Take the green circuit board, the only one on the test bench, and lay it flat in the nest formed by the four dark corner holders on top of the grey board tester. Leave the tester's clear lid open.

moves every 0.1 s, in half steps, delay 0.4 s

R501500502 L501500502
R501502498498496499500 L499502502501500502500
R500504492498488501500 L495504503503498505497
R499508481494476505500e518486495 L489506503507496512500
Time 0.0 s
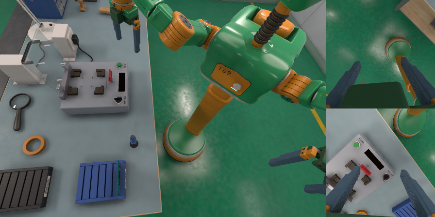C562 R478612372501600500576499436080e514573346 L583602259501600500423501564080e622565282

R499514470490460505496e528474498 L480510502511494518496
R499518460486446506500e525476499 L472514502513494525500
R497520453484436506500e517488499 L465518504516492530497
R497522449483432507500e511494497 L461518505519492533500
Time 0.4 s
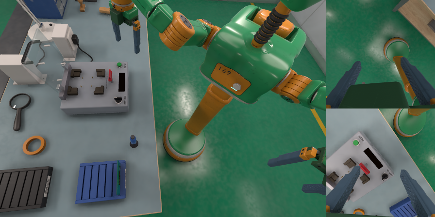C562 R478612371500600499580499440080e514573346 L582602260499600501423498564077e622565282

R495524448483432509495 L460518502519490533497
R497524449482432511500 L460516502519490533500
R497524449481432513500 L461516503519490533500
R497522449483432516500 L461514503519492533500
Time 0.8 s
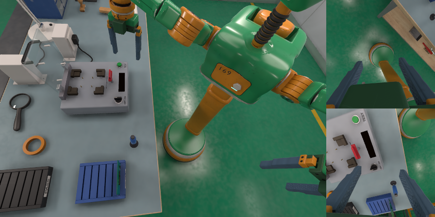C562 R477617362500599488597497477076e519569345 L576605260480597511422477558072e625569280

R497522449484434520496 L461512503517492532495
R495522448481434521500 L462514501517490532500
R495522448480434523500 L462514501519490533497
R497520449480434523500 L462514501519490533500
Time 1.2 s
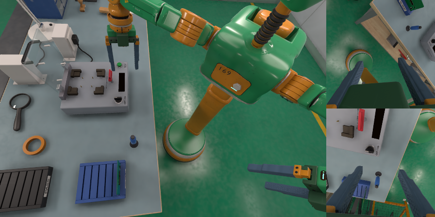C562 R476622351501597476596505526071e521568344 L567609260457587522427452548069e629575277

R496522451482436526496 L462512501519490533500
R494522450481436530500 L462512501519490533500
R494522450480438532500e496504501 L464512502519490533495
R496522451481440534500 L465510500517490534500
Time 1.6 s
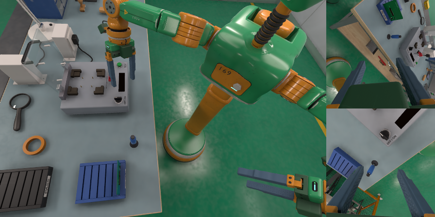C562 R475627340502593464572524566067e521569344 L559612259436571529438430536061e633583275

R496520451481440536495 L465510500517492534497
R495520455481444536500 L466510500518492530500
R494518458482450532500e492508500 L468510501517492528500e493538494
R495516461484454531500e489514497 L470510502515492527500e493558496
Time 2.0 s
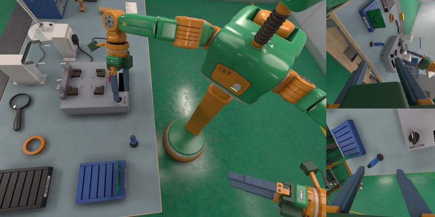C562 R475632329503588452529545585063e520570343 L551615259420550533455413521056e636590275

R495516461484454533500 L473510500515492527500e488576498
R496518459483456537496 L473510498515492525495e482584503
R496518459482454540500 L471510498517492528500e474594511
R495520455482452545500 L472510496520490531500e467598519
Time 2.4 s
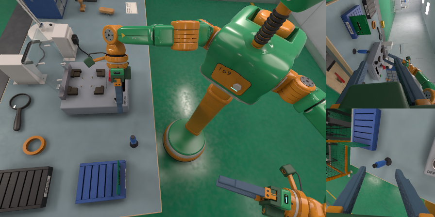C562 R474636319504582442483557580058e519572343 L543618258409527532474404508053e636597274

R494520452482452547500 L475510494518490530500e461592526
R495520453481452549496 L476510495515490527497e456580528
R496522451479454548500 L482508497513492521500e461560526
R495522448479456548497 L490504499509494513500e471538519
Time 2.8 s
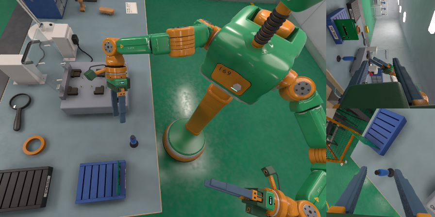C562 R473639311504576435448557563054e517576341 L538619258405508530491400498048e633614275

R495524446477460547500 L496500501505498506500e483518509
R498526443478464546500
R498524445480472540500
R499522449481476534500
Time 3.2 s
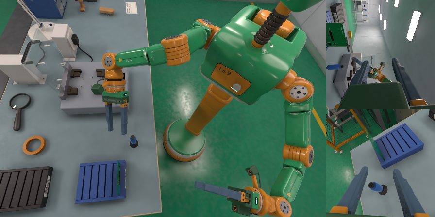C562 R472645298505566425411538527047e515582340 L532622256404485523512402485045e625630280

R499518462486484527500
R501512477490490518503
R501504490493496508500
R501500498497498503500
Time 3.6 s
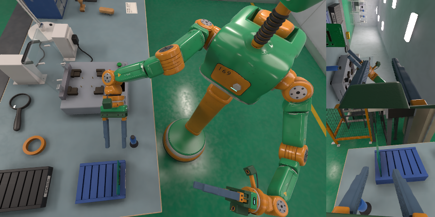C562 R472650286507555417401511499047e512591339 L532622256404484523513402484045e623633281

R501500502499500502495
L501500504
hold
hold
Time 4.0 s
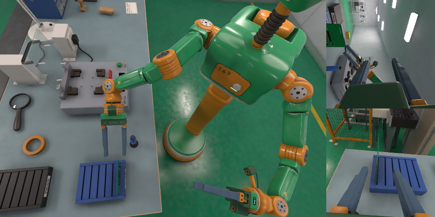C562 R472652281507550414400500492050e511596339 L532622256404484523513402484045e623633281

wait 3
R503498505 L503498505
hold
L503498505
hold
hold
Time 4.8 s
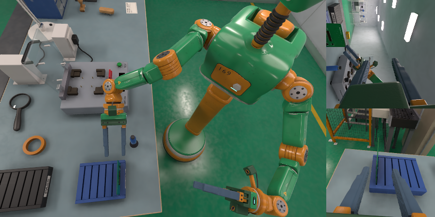C562 R472652281507550414400500492045e511597339 L532622256404484523513402484045e623633281

R504504499500500500495
R507510492500498500484
R507516483
R507518477500500500491
R506518475
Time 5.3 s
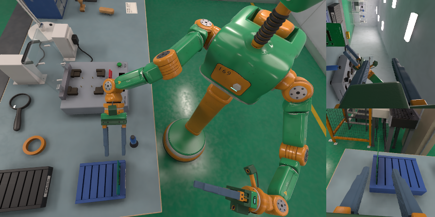C562 R472652281507550414400500492045e511596339 L532622257404484523513402484045e624633281

R506516475500500500496
R503512482e501526502
R503508490
R503502497
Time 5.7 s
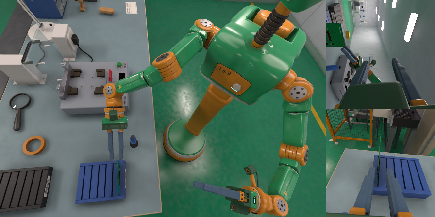C562 R473655278508550414400500491020e511599339 L532622257404484523513402484045e624633281

hold
hold
R501500502498500499484
hold
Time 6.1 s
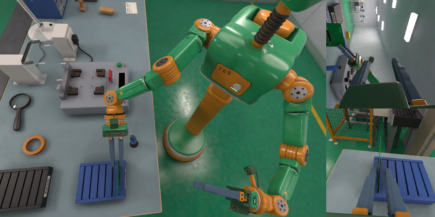C562 R474658273508551414400500490016e511604339 L532622257404484523513402484045e624632282

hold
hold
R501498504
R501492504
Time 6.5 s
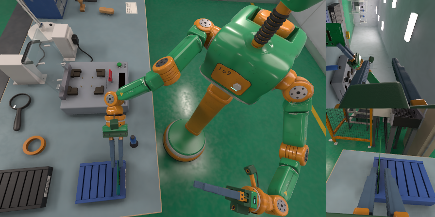C562 R474658272508550414400500490003e511604339 L532622257404484523513402484045e624632282

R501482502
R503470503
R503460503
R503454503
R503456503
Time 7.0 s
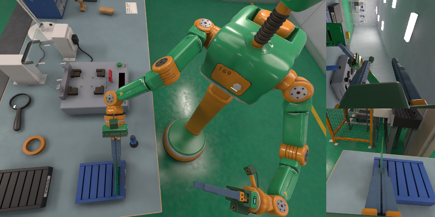C562 R474658273509550414400500490000e511604340 L532622257404484523513402484045e624632282

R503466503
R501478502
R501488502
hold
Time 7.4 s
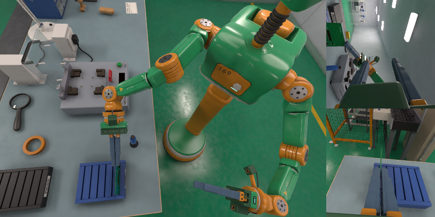C562 R474649273508550414400500491002e513598338 L532622257404484523513402484045e624632282

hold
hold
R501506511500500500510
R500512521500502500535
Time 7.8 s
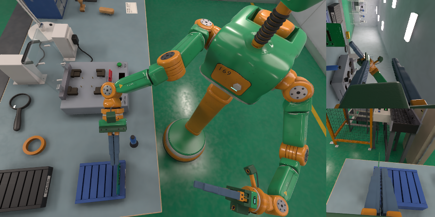C562 R474645272508550414400500491002e514595337 L532622257404484523513402484045e624632282

R496522534
R496528543500502500522
R495526538
R498518529
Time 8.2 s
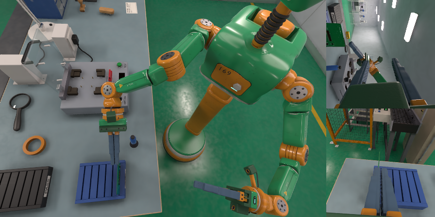C562 R474646273508550414400500491013e514595337 L532622257404484523513402484045e624632282

R499510516
hold
hold
hold
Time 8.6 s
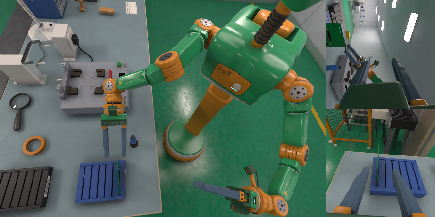C562 R472651280507550413400500492045e513597338 L532622257404484523513402484045e624632282

R503502497500500500495
R505508489500500500485
R508514481
R508518475500500500490
R506518473
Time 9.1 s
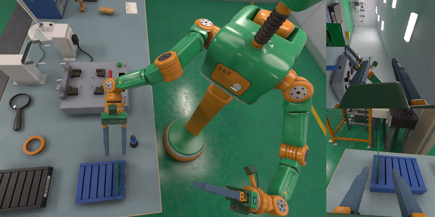C562 R472652282507550414400500492045e512597338 L532622257404484523513402484045e624632282

R504516474499500502496
R501512482
R502508488
hold
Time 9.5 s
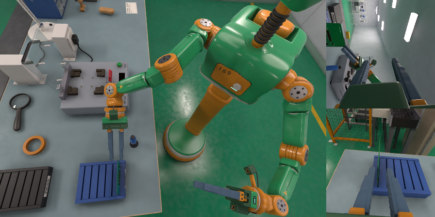C562 R473655277507550414400500492020e513600338 L532622257404484523513402484045e624632282

hold
hold
R501500502500500500484
hold
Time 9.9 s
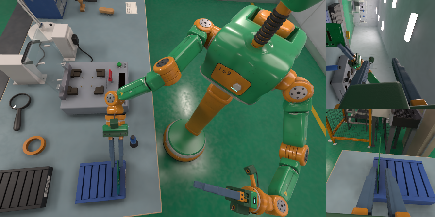C562 R474658272507550414400500492016e512604339 L532622257404484523513402484045e624632282

hold
hold
R501498504
R501492504
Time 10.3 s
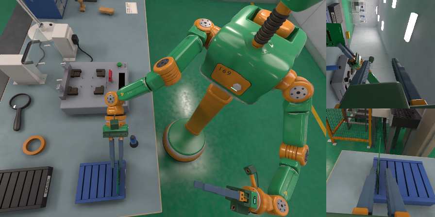C562 R474658272507550414400500492006e512604339 L532622257404484523513402484045e624632282

R501482504
R501470504
R501460502
R501454502
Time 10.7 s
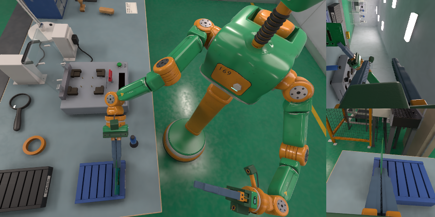C562 R474658272508550414400500491001e512604339 L532622257404484523513402484045e624632282

R501456502
R503466503
R503476503
hold
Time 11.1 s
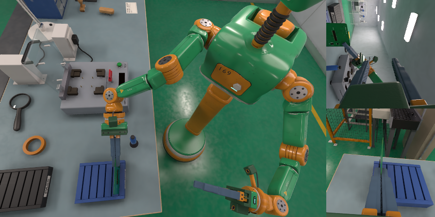C562 R474651272507550414400500491000e513600338 L532622257404484523513402484045e624632282

R501496502
hold
hold
R505490504500500494500
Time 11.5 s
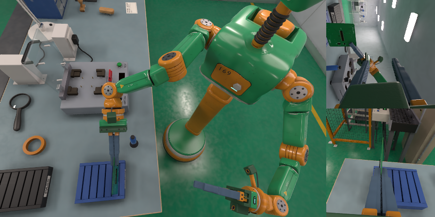C562 R474645272507550414400500492000e515595337 L532622257404484523513402484045e624632282

R510478503500500487500
R516460501500502479500
R523446501502504471500
R527442502502504465500
R529448502503504463500
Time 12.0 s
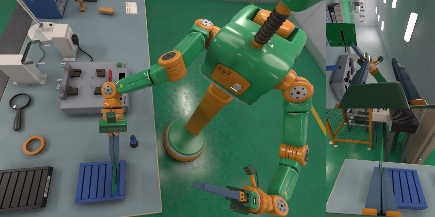C562 R474644272508550414400501492000e515595337 L532622257404484523513402484045e624632282

R529462500503504461500
R527474500503504461500
R527480500501502463500
R527482502501502463500
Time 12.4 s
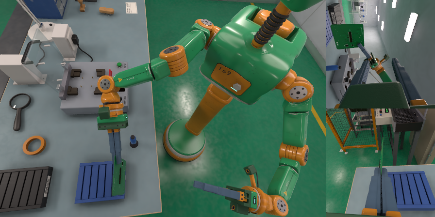C562 R478635272515550415402520495000e515589338 L532622257404484523513402484045e624632282

R527482502501504461500
R527482502503504461500
R529482502503504463500
R529482502503504463500
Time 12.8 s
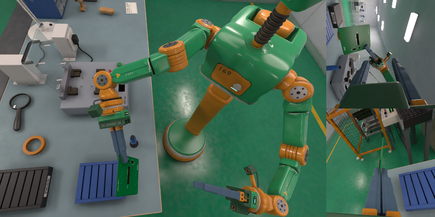C562 R483628272526548416411546499000e514587339 L532622257404484523513402484045e624632282

R527482500503504461500
R527482502503504461500e499512498
R527482502503504463500e502512494
R527480502503504463500e501506496
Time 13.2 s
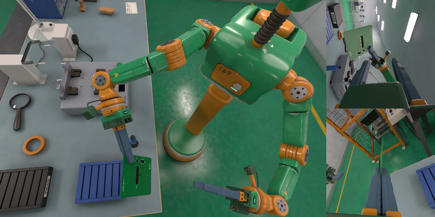C562 R488625271535542416425566502000e513587340 L532622257404484523513402484045e624632282

R527480500503504461500
R527480502503502461500
R525482501503502463500
R522482503502504467500
